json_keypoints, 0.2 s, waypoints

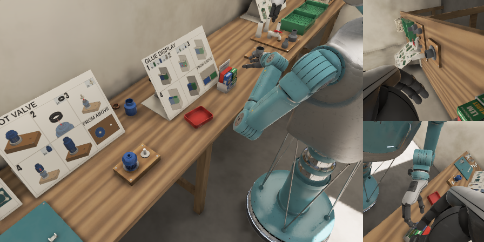R 481 -102 1112, 9 -13 -99, -41 90 -16, 4, tips 15 33 125, 16 60 126, 6 44 75. L 469 31 932, 81 23 -53, -28 96 -1, 52, tips 15 -13 125, 21 -80 126, 4 -81 126. Base. Camera -232 922 1628, 58 -41 -71, -58 -82 0
{"right": {"points": [470.6, -85.8, 1230.9, 486.2, -112.2, 1114.3, 476.5, -91.0, 1110.6], "thumb": [15.1, 33.2, 124.5], "index": [15.5, 60.0, 125.6], "middle": [6.3, 43.6, 74.6]}, "left": {"points": [371.1, 3.2, 996.2, 458.8, 65.4, 931.8, 478.9, -4.1, 932.7], "thumb": [15.0, -12.7, 124.7], "index": [21.5, -79.6, 125.6], "middle": [3.7, -80.5, 125.7]}, "base": [0.0, 0.0, 0.000]}

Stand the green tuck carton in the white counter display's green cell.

{"right": {"points": [470.6, -85.6, 1230.8, 486.3, -112.2, 1114.2, 476.5, -90.8, 1110.5], "thumb": [15.0, 33.5, 124.5], "index": [15.2, 60.0, 125.5], "middle": [6.3, 43.5, 74.6]}, "left": {"points": [362.1, -0.4, 1011.0, 449.7, 62.0, 946.5, 469.9, -7.5, 947.4], "thumb": [15.1, -12.1, 124.7], "index": [21.4, -79.1, 125.6]}, "base": [0.0, -0.1, 0.000]}
